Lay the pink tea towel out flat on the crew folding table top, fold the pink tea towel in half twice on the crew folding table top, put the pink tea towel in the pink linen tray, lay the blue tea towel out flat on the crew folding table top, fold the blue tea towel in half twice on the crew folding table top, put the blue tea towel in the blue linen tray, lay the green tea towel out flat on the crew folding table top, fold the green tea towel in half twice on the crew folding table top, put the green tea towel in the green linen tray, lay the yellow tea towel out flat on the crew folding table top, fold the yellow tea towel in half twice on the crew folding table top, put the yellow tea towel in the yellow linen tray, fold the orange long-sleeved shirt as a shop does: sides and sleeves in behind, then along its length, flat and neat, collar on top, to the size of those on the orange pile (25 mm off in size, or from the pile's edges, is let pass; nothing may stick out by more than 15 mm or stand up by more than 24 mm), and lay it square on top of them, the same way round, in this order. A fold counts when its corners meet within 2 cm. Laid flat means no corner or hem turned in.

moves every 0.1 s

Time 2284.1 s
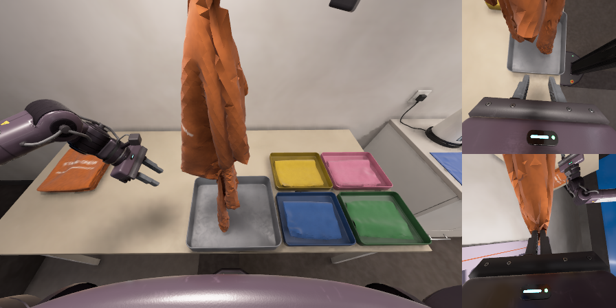C550 R493504334429550550443500418005e600507279 L439617326550587500501500400039e369547259 E500550

hold
hold
hold
hold
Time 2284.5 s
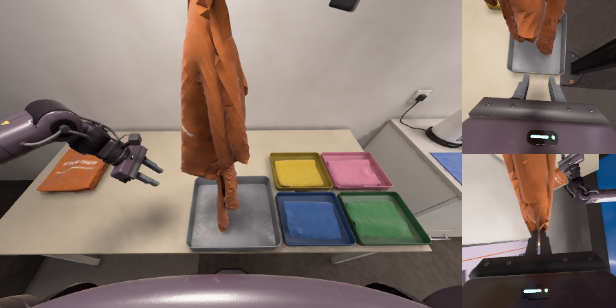C550 R493504334429550550443500418005e600507279 L439617326550587500501500400039e369547259 E500550

hold
hold
hold
hold
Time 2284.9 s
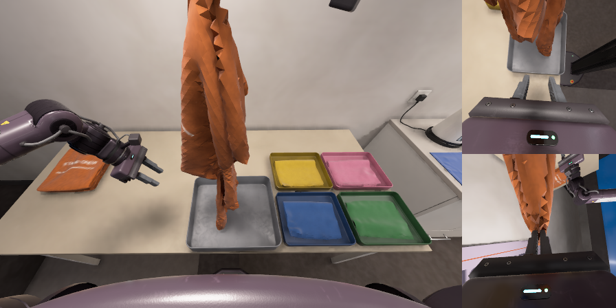C550 R493504334429550550443500418005e600507279 L439617326550587500501500400039e369547259 E500550

hold
hold
hold
hold
R499498498 L498500499500500498500
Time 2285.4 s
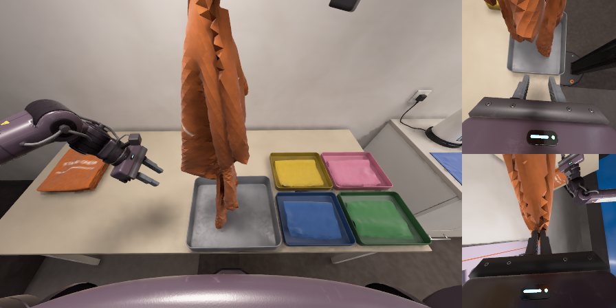C550 R493504334429550549443500418005e600507279 L439617326550586500501500400039e369547259 E500550

R500496499501499501500 L498499498500500496500
R501494499 L498498498501499493500
R503492499501500501500 L498497498501498491500
R503489498502500502500 L497495497501498489500
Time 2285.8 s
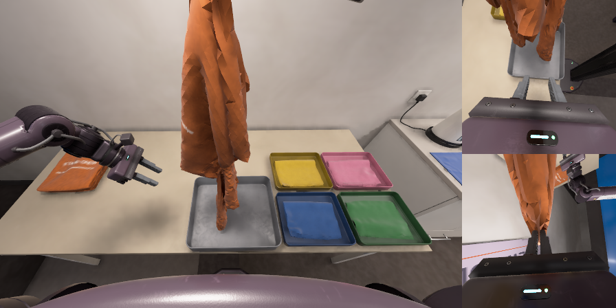C550 R494502334428549550443500418005e601507278 L439616326560580502502501400039e368548255 E500550

R503488498502500502500 L497494497501499487500
R503488499502500502500 L498494498501499487500
R503489500 L498494498501498487500
R504490500501500502500 L497495498501498487500
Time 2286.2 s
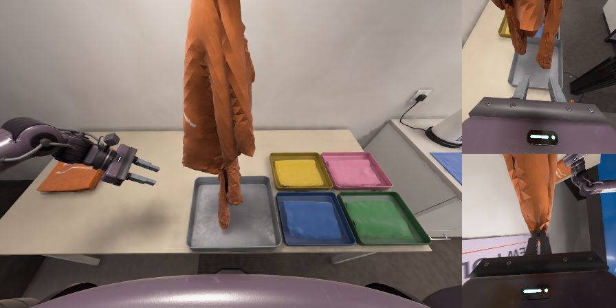C550 R496497334427546551443500418005e602507278 L438613325572569504505501400039e367550249 E500550

R504489499501500502500 L496494497502499487500
R503489499502500502500 L496494497502499487500
R503489498502500502500 L497494497501498487500
R504489499502500502500 L497495497501498487500
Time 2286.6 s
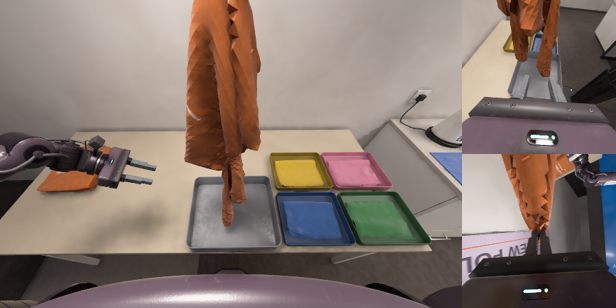C550 R498493335426543551443500418005e602508277 L437610324584553507507502400039e366550244 E500550

R504489499 L496495498501498487500
R504489500501500502500 L496494498501498487500
R503489500501500502500 L497494498501499487500
R503489500502500502500 L496494498501499487500
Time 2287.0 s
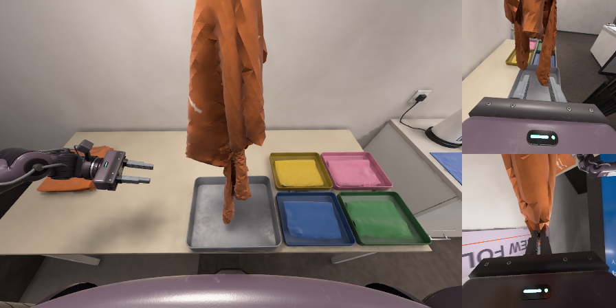C550 R501487335425540552443500418005e603507276 L437607324594534510510502401039e366551241 E500550

R503489499502500502500 L496494498501498487500
R503490499502500502500 L496494498501498487500
R503490498e508503492 L496494498501498487500
R504489499501500502500 L495494497501498487500
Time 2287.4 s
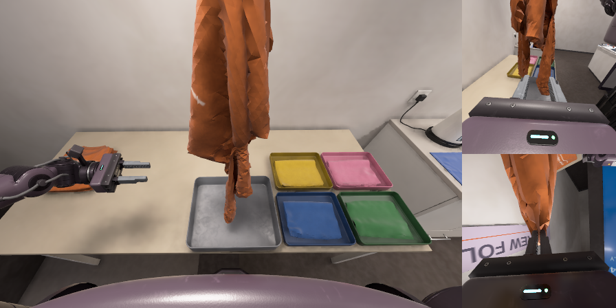C550 R503483335424538553443500418005e603507275 L435604324598515513513501401039e366551239 E500550

R504489499501500502500 L495494497501498487500
R503489499502499502500 L496494498502498488500
R502490499502500502500 L496495499502499489500
R502493499 L496496499501499492500
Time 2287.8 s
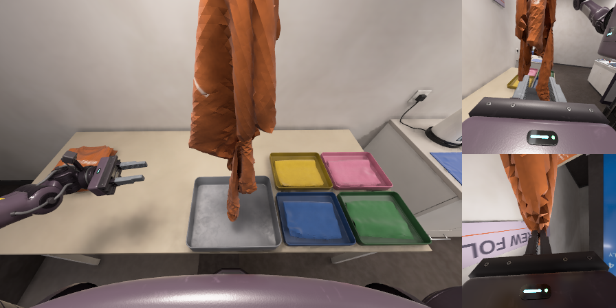C550 R506479336423535554443500418005e604507274 L434601323599499515515500401039e366552241 E500550

R500496499 L497498499501499495500
L498500499501499497500
hold
L498501500
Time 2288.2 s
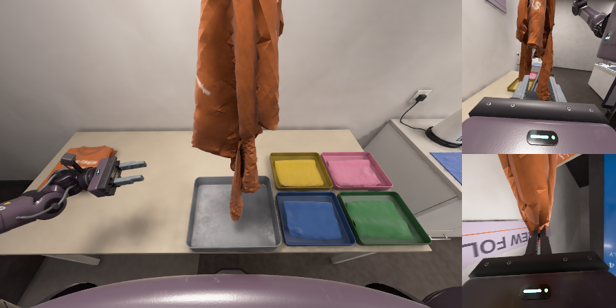C550 R506478336423535554443500418005e604506274 L434601323599495516516500401039e366553243 E500550

hold
hold
hold
hold
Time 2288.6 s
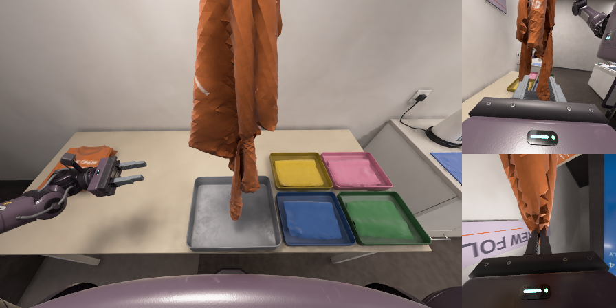C550 R506478336423535554443500418005e604506274 L434601323599495516516500401039e366553243 E500550

hold
hold
hold
hold
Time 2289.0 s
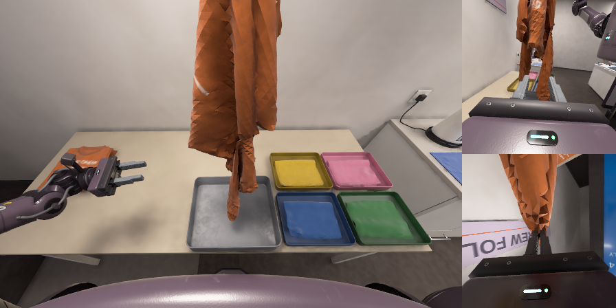C550 R506478336423535554443500418005e604506274 L434601323599495516516500401039e366553243 E500550

hold
hold
hold
hold
